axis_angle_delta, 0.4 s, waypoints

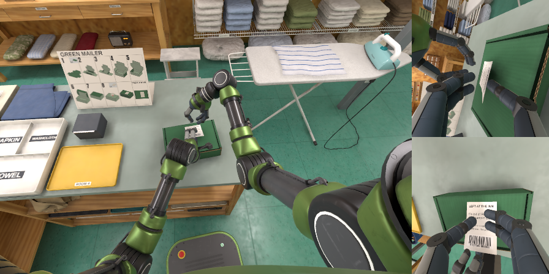R 633 -73 147, 0 24 -97, 1 -97 -24, 13, tips 0 -15 145, 12 15 147, -12 15 147. L 550 -54 146, 86 -22 -47, -50 -13 -86, 20, tips 0 19 145, 12 -17 146, -12 -17 146. Base. Camera 102 -14 850, 52 -11 -85, -20 -98 0

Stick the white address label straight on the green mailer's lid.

right position: -0.5 2.6 -4.0; rotation: -0.65 -0.15 0.74 0.6; thumb: 0.0 0.0 0.0; index: 0.0 0.0 0.0; middle: 0.0 0.0 0.0
left position: -1.0 0.0 -3.6; rotation: -0.01 1.00 0.00 8.5; gripper: 2.0; thumb: 0.0 0.0 0.0; middle: 0.0 0.0 0.0
base: 0.0 0.0 0.0
